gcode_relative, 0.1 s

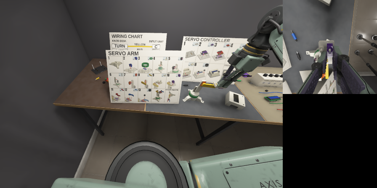R 625 -355 171, -1 8 -100, -100 2 1, 11. Base. Camera 233 8 481, 66 7 -74, 10 -99 0

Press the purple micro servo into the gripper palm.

G91 G1 X0.2 Y-0.2 Z-2.0 A0.4 B0.0 C0.0 S0.0
